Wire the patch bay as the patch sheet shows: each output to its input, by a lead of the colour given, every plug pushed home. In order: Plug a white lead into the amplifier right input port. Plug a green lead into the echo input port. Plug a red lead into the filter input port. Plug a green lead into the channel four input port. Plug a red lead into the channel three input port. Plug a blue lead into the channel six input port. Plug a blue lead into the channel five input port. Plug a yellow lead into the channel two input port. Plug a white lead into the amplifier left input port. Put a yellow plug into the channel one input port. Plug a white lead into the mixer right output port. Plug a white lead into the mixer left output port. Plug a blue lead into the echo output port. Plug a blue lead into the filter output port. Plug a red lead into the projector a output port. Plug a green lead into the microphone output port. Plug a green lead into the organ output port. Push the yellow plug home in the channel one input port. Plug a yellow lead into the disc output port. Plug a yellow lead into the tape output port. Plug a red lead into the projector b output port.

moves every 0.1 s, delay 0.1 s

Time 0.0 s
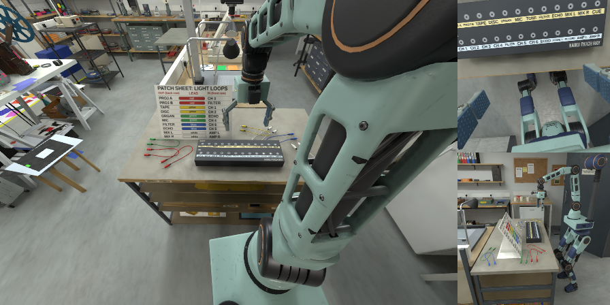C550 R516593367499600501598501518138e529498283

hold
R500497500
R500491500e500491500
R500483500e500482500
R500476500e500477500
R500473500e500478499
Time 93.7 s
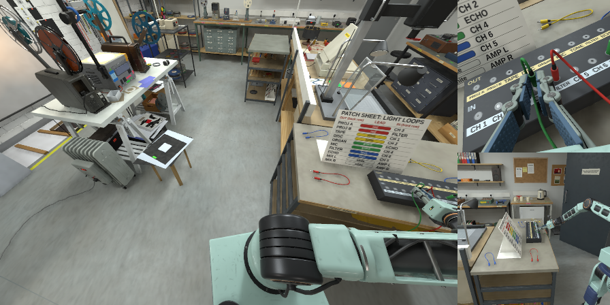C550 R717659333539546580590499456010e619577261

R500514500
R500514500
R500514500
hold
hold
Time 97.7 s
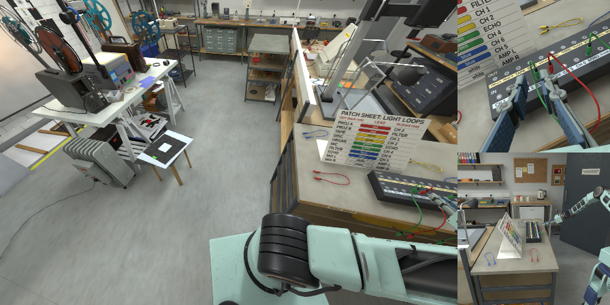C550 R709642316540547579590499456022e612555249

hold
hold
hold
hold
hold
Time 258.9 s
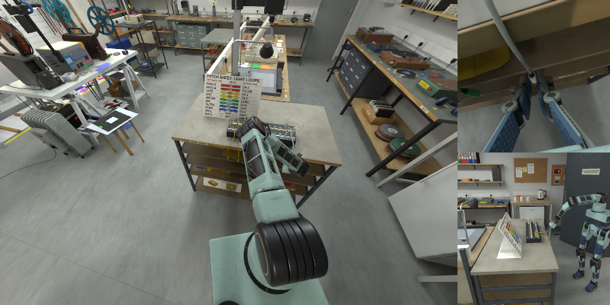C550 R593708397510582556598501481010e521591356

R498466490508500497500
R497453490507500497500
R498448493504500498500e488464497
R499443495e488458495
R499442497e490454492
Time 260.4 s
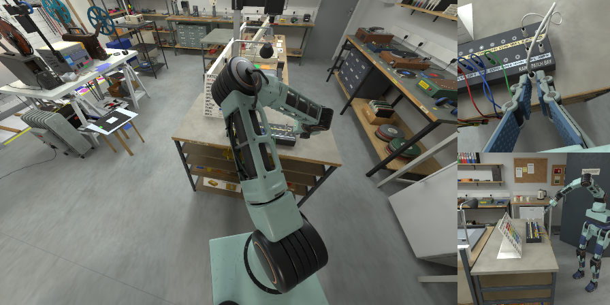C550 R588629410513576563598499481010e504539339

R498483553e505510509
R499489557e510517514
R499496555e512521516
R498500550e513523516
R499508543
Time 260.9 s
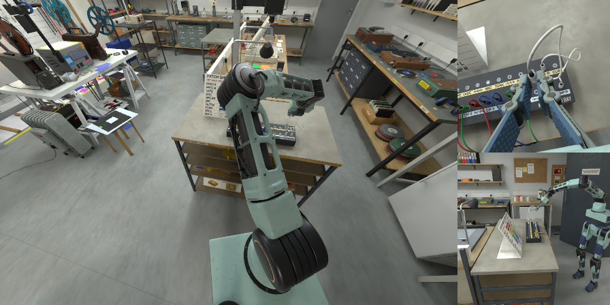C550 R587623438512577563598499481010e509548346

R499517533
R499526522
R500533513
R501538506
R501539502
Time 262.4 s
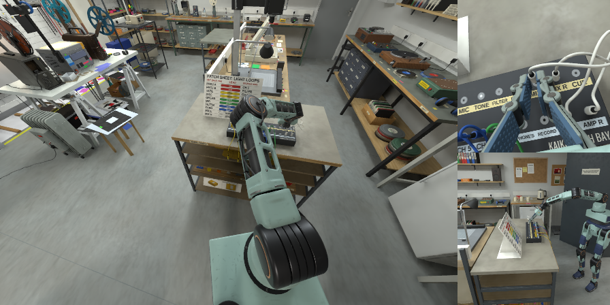C550 R586656451513576564598499481010e515570354

R500500500
hold
R500502500
R500504500
R500506500500500499500
R500507500
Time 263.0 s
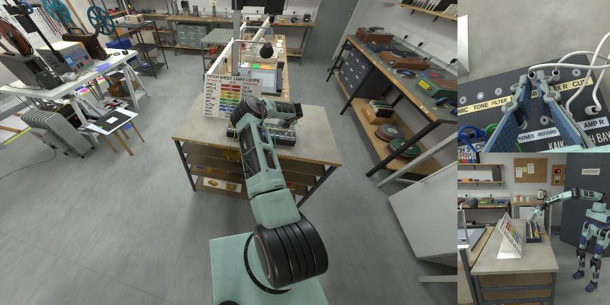C550 R586658452513576564598499481010e515570354

R500506500
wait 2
R500502500
hold
R500505500
R500509500
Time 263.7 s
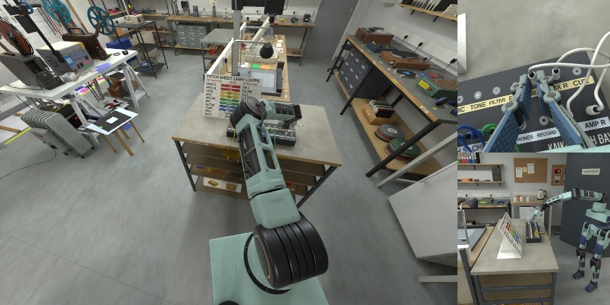C550 R586659452513576564598498481010e515571355

R500513500
R500515500
R500516500
R500513500
hold
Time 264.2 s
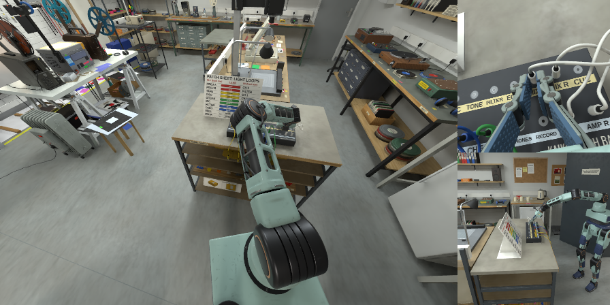C549 R587662452514574565598499481010e516573356

hold
R500506500
R500500500
R500499500
R500499500499500500514
R500499500500500500511
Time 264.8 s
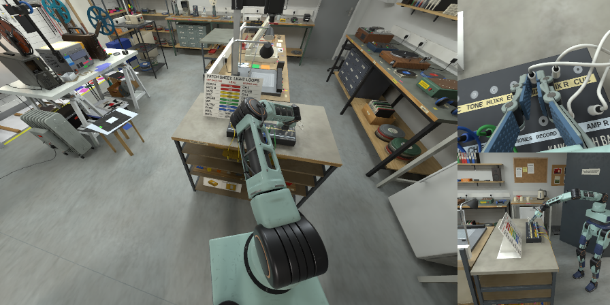C550 R586661452513576564598499481010e516572355

hold
hold
R500498499
R498491493e493494498
R496482486e487486495
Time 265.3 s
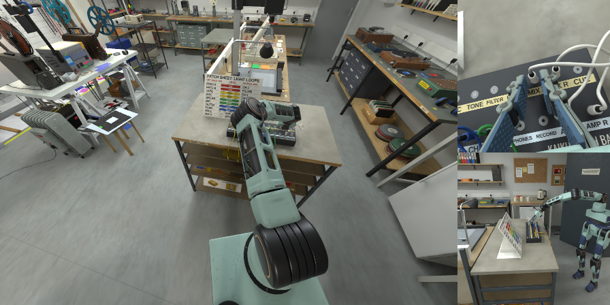C550 R586661451513576564598499481021e515571354

R495473478e484476492
R494467471e482468488
R493463466e481465485
R492461463e481463482
R492461463e483463479
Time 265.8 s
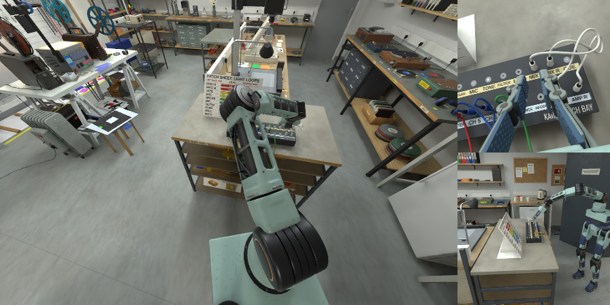C550 R583644437513575564598499481022e504554347

R492461463e484463477
R492461463e485463474
R492464465e487467474
R495477478
R498492492
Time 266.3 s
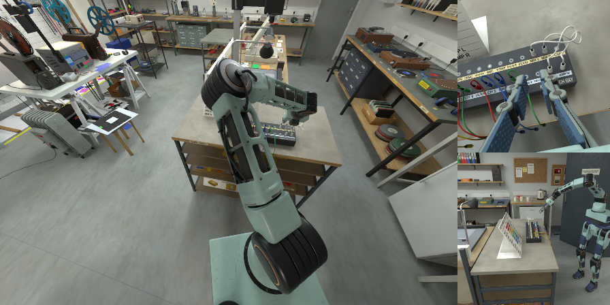C550 R579624418514575564598499481022e497537335

hold
hold
R492511481497500501514
R484523462494500502500e487496491
R480529455494500502500e484498490
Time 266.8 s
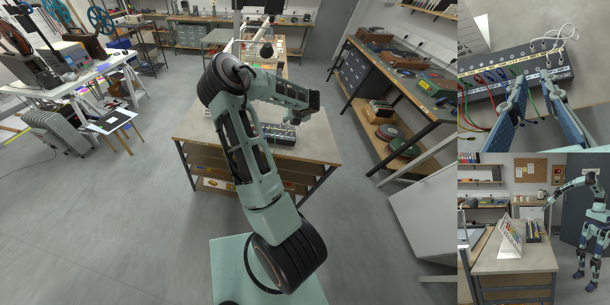C550 R576627411513578562598499481028e494536332

R480531458494500501500e484501492
R480534466494500501500e484506496
R479537473494500500500e484512500
R479541480495500500500e484520504
R479545487496500499500e482527507
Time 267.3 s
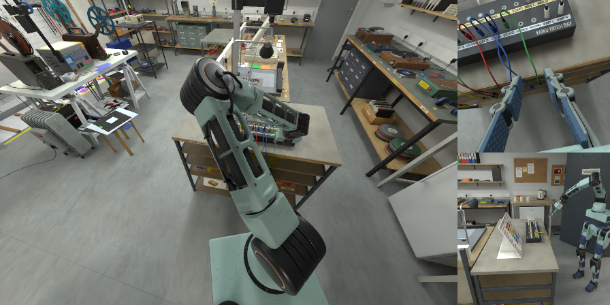C550 R566645393512584554598498481036e486541331

R479549495497500498500e481534508
R479551501498500498500e481539509
R478553504498500498500e481543507
R478552505498500498500e480543504
R480550506498500497500e483542501
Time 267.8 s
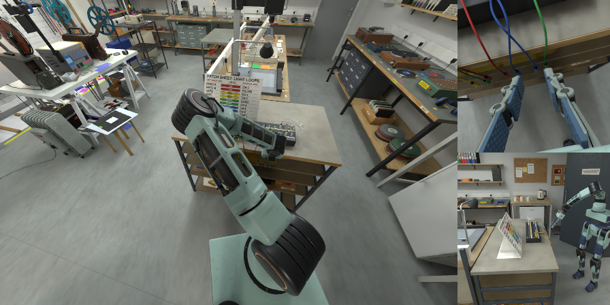C550 R554672392515586550598494481036e475562335

R482548507e486540501
R484546509499500498500e490537501
R486543510e494536501
R492537513499500499500e500530504
R499530515
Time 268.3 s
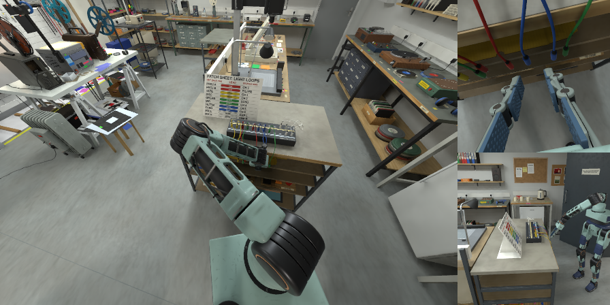C550 R546697396518586548598490481036e471582336

R502517510
hold
hold
hold
hold
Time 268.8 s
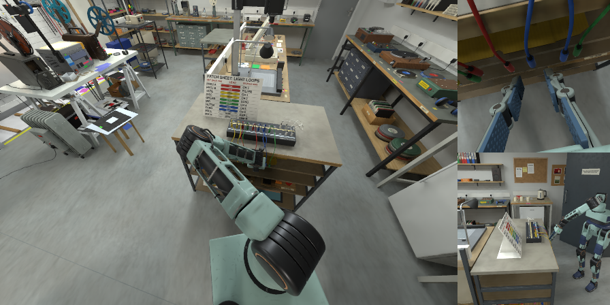C550 R546703400518586547598490481036e473585337

R503498508500500501488
R506498515500500503500
R507498517
R505499514
R502499508
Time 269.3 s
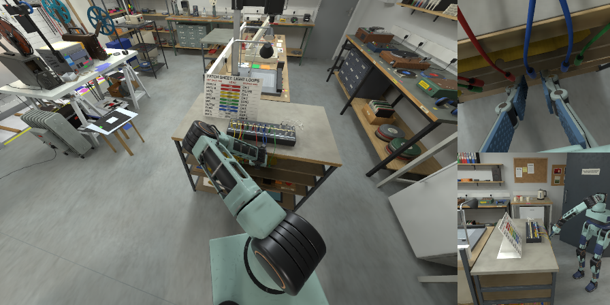C550 R548702405516587547598492481023e479582342

hold
hold
R500500500500500500476
hold
hold
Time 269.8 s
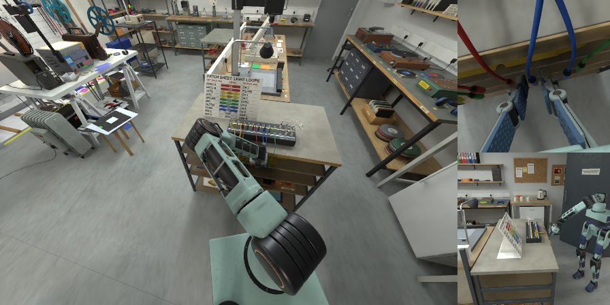C550 R548702407516587547598492481012e480582342

hold
hold
hold
hold
hold
R500481495506500502500e489500492
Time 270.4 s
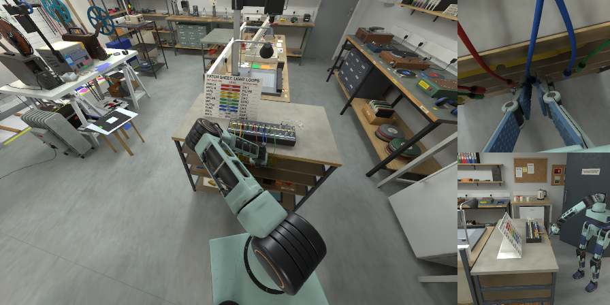C550 R548702407516587547598492481010e480582342

R500461491512500504500e482493487
R500448492511499504500e486479488
R501444495506499502500e493463490
R501442498502500501500e499451489
R502438500e502445486
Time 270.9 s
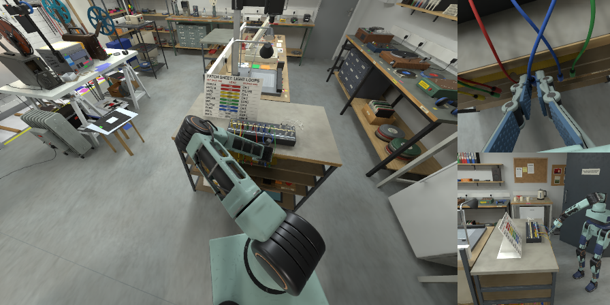C550 R549679403512580559598499481010e474568335

R504440503
R507442507500500500500e514447486
R511442512e518451486
R514443516e520457487
R518447521e522466491
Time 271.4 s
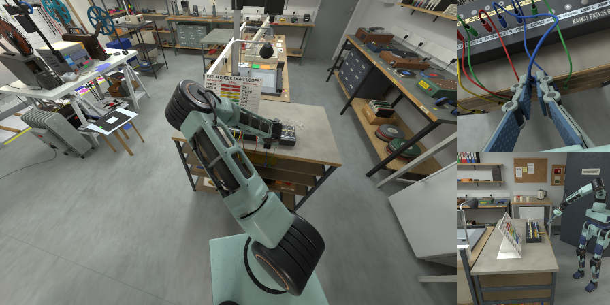C550 R552647407512580559598500481010e481541328

R520453526e521477498
R521462534e520491507
R522470540e521502516
R525480546e523513523
R526486551e526520528
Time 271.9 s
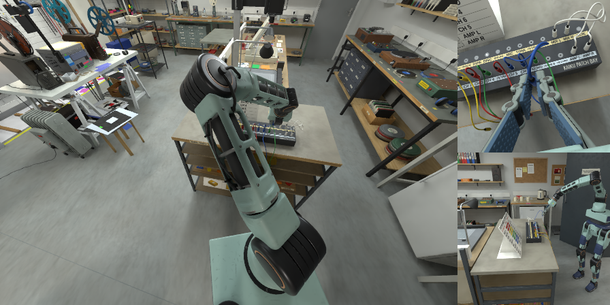C550 R563626424512580558598500481010e493538333

R525492552e529524529
R522497549e529526527
R519506542
R515515533
R510525523
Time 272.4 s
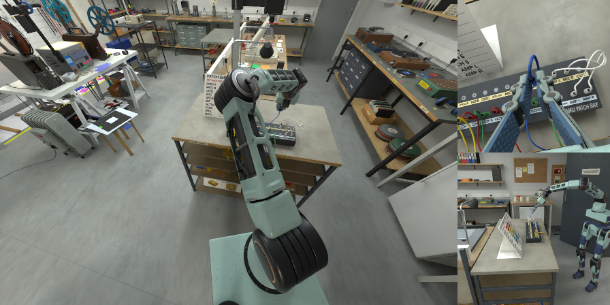C550 R576625449512581558598499481010e509552347

R506532515
R503538509
R501541505
R500539502
R500534500
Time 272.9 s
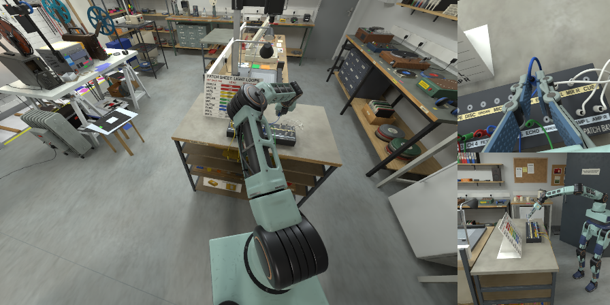C550 R578643456512580559598500481010e513563352

R500532498
R499528498e500515504
R500517499e499511502
hold
hold
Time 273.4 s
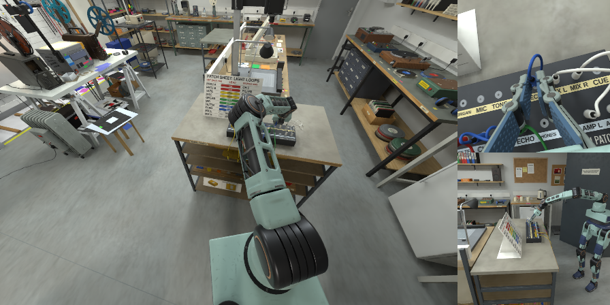C550 R579657455512580559598500481010e514569354

hold
R499502500
R499503500499500501500
hold
hold
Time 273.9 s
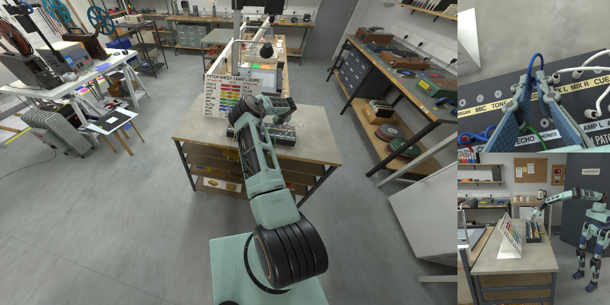C550 R578657455511580559598500481010e514569354

hold
R499502500
R499504500
R500506500
R500506500
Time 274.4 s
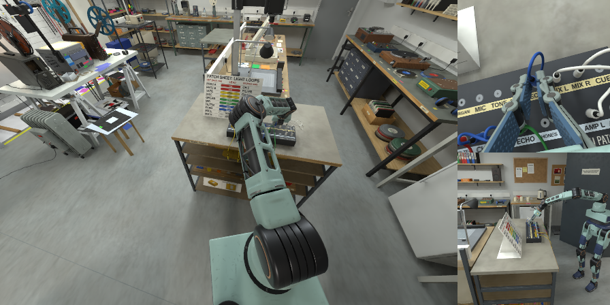C550 R578659455511580559598500481010e515570354

R500505500
hold
hold
R500507500
R500512500
R500515500
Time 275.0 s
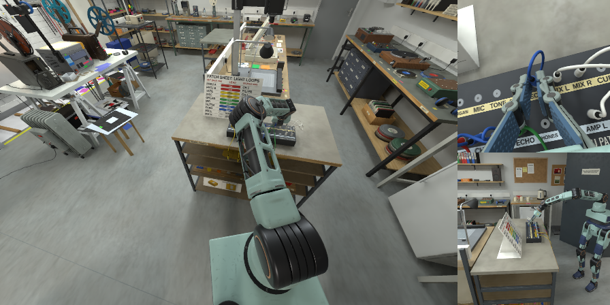C549 R578660456511580559598500481010e515571355

R500516500
R500516500
hold
hold
hold
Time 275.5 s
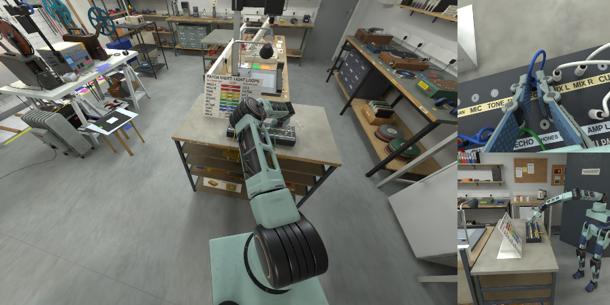C549 R578661456511579560598500481010e515572356

R499516499
R499517498
hold
hold
R498518499
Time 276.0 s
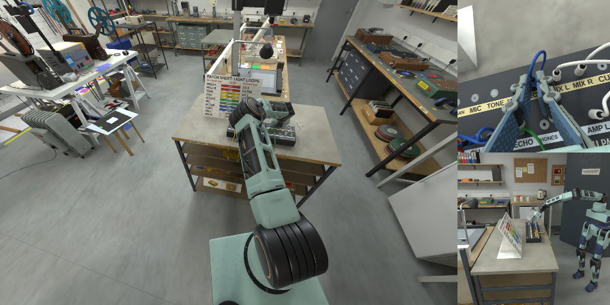C549 R578661456512579561598500481010e515571355

R497518500
R499518500
R500518500
R500518501
R499518501
R498517499
